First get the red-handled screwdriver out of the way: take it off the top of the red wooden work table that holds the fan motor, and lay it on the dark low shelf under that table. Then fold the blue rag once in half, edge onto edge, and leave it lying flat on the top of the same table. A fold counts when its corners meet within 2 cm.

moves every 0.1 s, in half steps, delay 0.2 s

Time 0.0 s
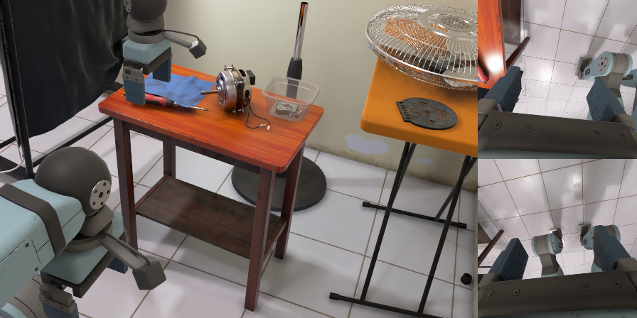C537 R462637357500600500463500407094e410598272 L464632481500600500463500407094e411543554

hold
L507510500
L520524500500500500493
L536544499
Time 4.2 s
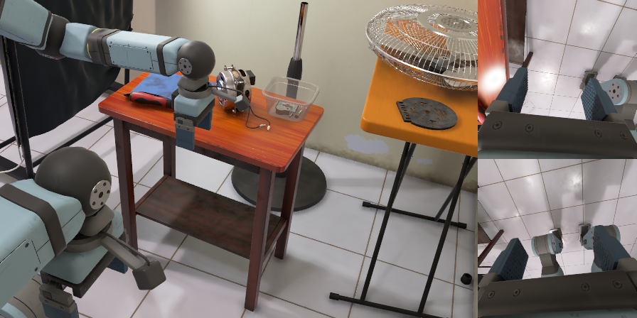C537 R462637357500600500463500407094e410598272 L485662492500600500463500407077e396629540

L465498601
L469500602502498501500
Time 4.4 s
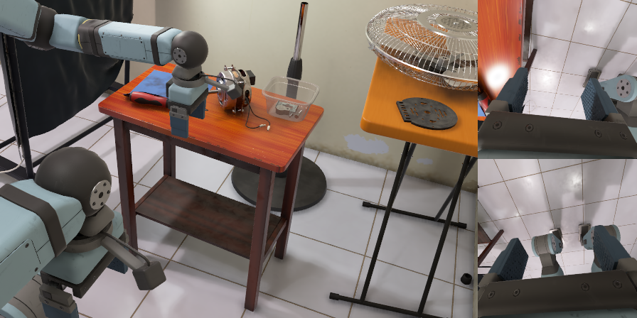C537 R462637357500600500463500407094e410598272 L480662506500600499464499407077e387626543

L474502603502498501497
L475504604500498500494
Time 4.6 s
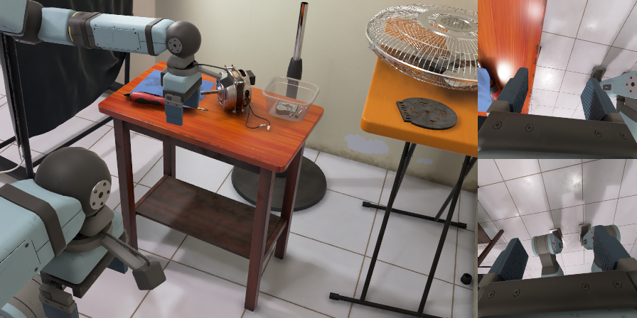C537 R462637357500600500463500407094e410598272 L476661517500600499465499406074e381624545

L479506606
L481508606502498501495
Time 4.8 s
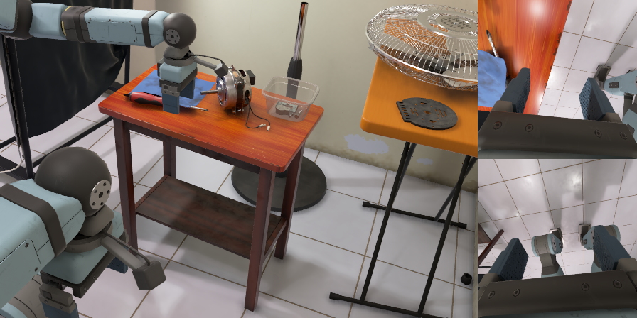C537 R462637357500600500463500407094e410598272 L474662525500600499465499406068e375623546

L487510605503498500500
L490510607503498500494
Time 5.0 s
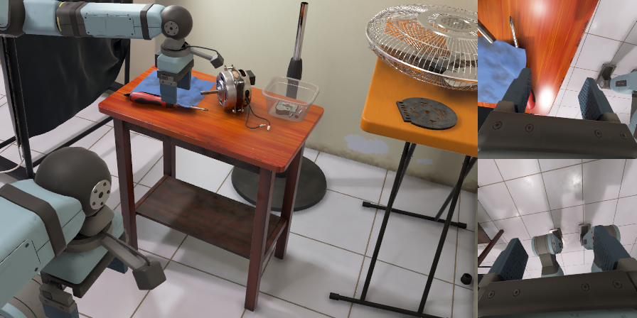C537 R462637357500600500463500407094e410598272 L471662540500600499466499406063e372622546

L493512607500498500500
L497514605500498500495
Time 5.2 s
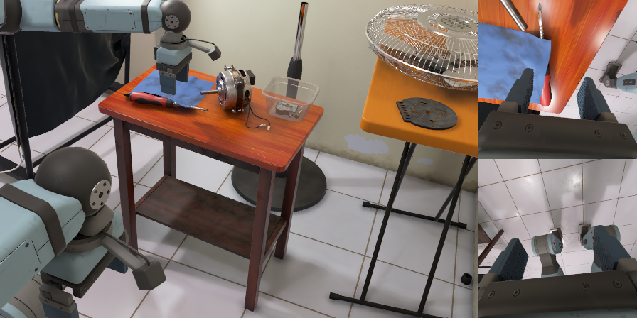C537 R462637357500600500463500407094e410598272 L470663549500600500466500406057e370621547

L498514600
L498512593503498500500
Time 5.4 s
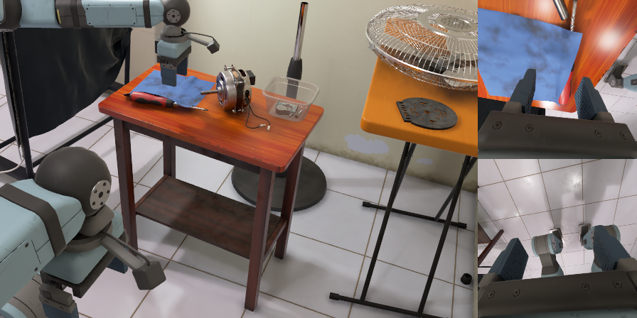C537 R462637357500600500463500407094e410598272 L470665564500600499467499406052e371620548

L498512573
L500508550500498500500
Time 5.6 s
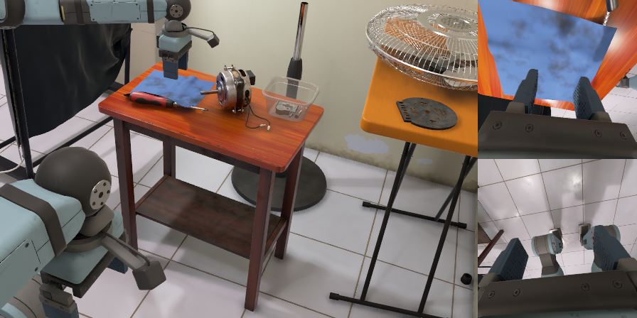C537 R462637357500600500463500407094e410598272 L469666574500600500468500405052e372618549

L502504524
L502500507502500501497
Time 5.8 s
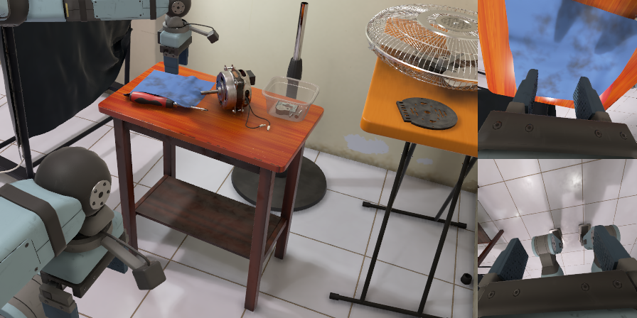C537 R462637357500600500463500407094e410598272 L469667579500600500468500405052e374617549

L500500500
hold
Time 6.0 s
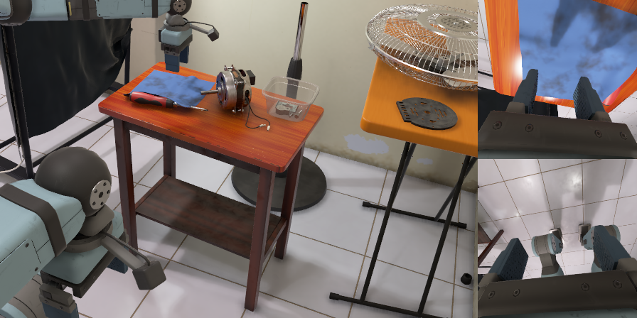C537 R462637357500600500463500407094e410598272 L469667581500600499468499405052e375617549

hold
hold
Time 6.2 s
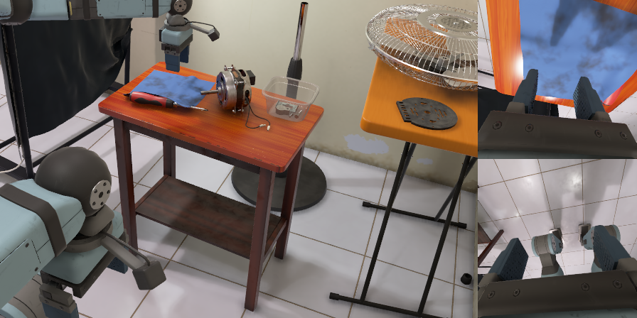C537 R462637357500600500463500407094e410598272 L469667581500600500468500405049e375617549

hold
L497520498500498500500
L495540496
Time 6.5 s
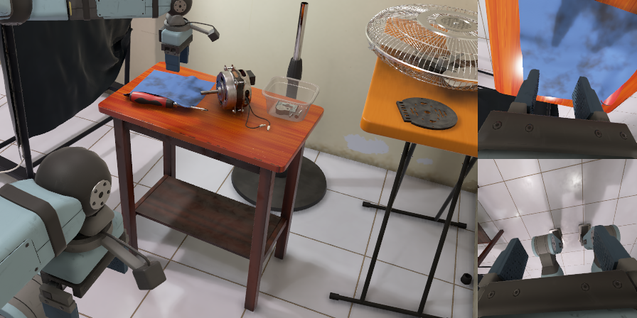C537 R462637357500600500463500407094e410598272 L469667581500600500468500405049e375617549

L494556495500496500500
L493560492
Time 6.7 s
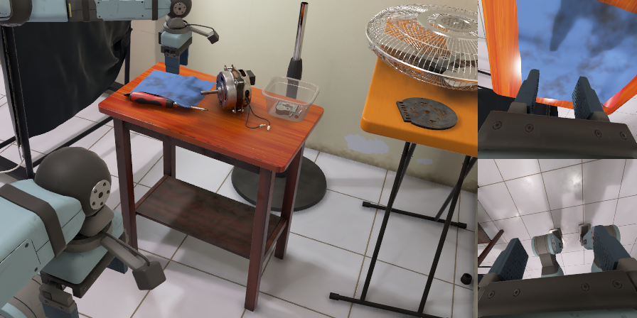C537 R462637357500600500463500407094e410598272 L469673581499600500469500405049e374619549

L495552494
L499536502
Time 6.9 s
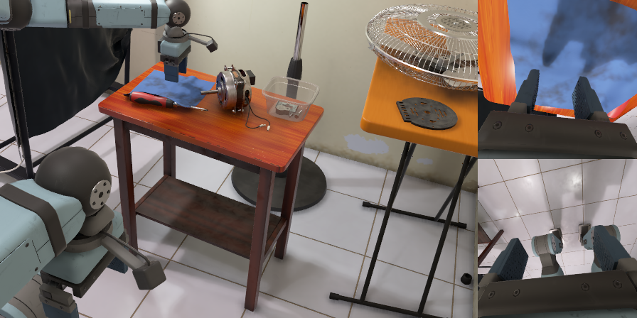C537 R462637357500600500463500407094e410598272 L468678580499600500471500404049e374621547

L509518519
L517506535
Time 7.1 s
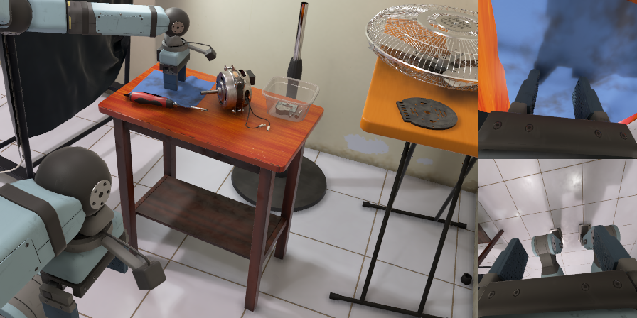C537 R462637357500600500463500407094e410598272 L468683581500600500470500404049e375622546

L519504541
L517504537
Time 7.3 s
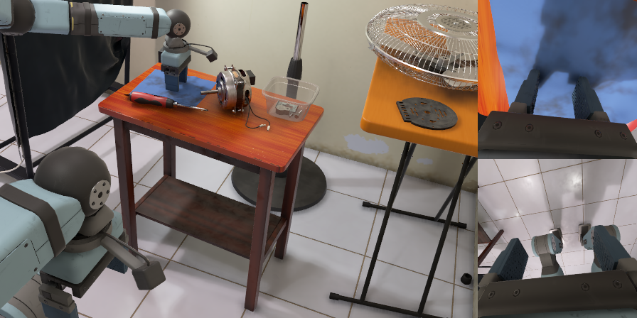C537 R462637357500600500463500407094e410598272 L470683585500600500470500404049e378622547

L511504523
hold
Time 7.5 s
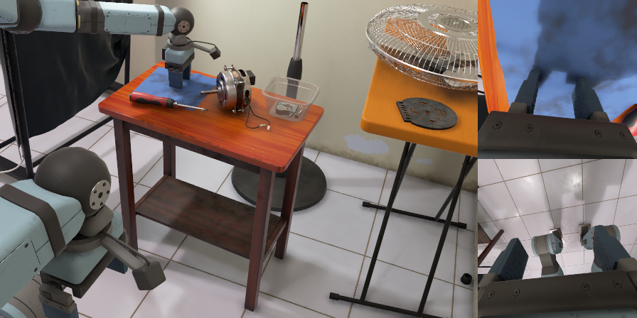C537 R462637357500600500463500407094e410598272 L472683588500600500470500404049e382621547

hold
hold
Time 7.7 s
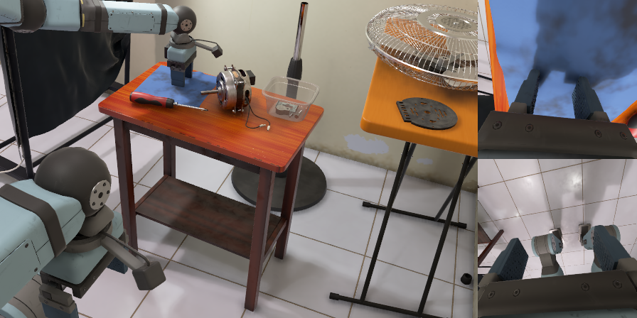C537 R462637357500600500463500407094e410598272 L472683589500600500470500404049e383620548

L498486499498498499500
L496468492498498496500
L486456472496498485500
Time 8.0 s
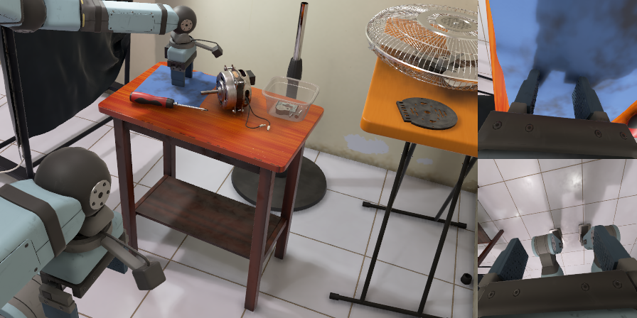C537 R462637357500600500463500407094e410598272 L472682589500600500471500404049e382620548

L474452451493498472500
L466456438491496466500
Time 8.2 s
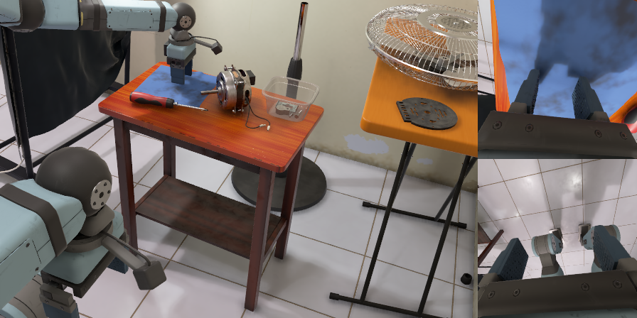C537 R462637357500600500463500407094e410598272 L472678587503600499471500404049e377621547

L462462430490494463500
L460474423490496463500
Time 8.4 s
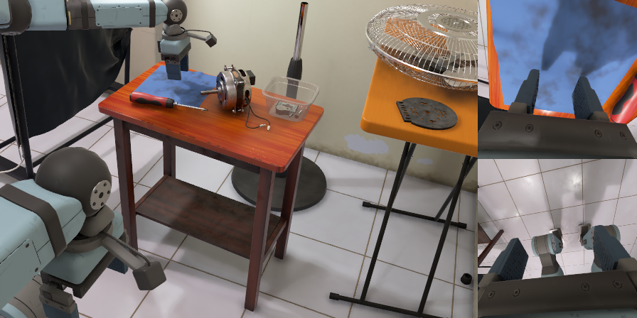C537 R462637357500600500463500407094e410598272 L468673581515599496472501404049e366626544

L458488422490496463500
L460498426489496464500
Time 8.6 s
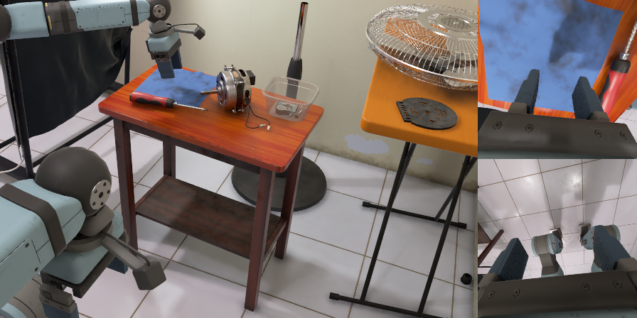C537 R462637357500600500463500407094e410598272 L463669571532594493475501403049e355631537

L464500434491496468500
L474502448492498477500
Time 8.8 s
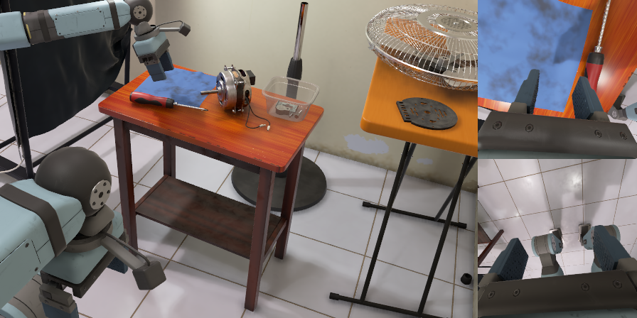C537 R462637357500600500463500407094e410598272 L458668563545589490477501403049e346637528

L482502464495498484500
L491502481
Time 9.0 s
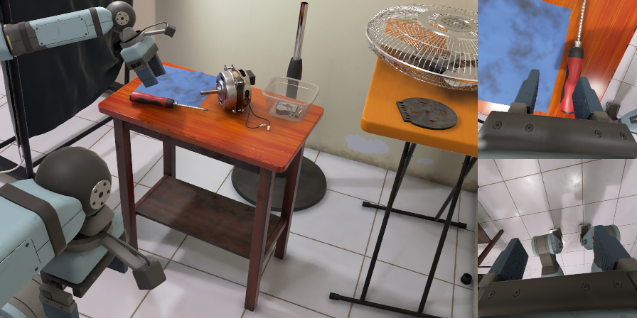C537 R462637357500600500463500407094e410598272 L455668557553584488478500402049e340641521

hold
L500500500
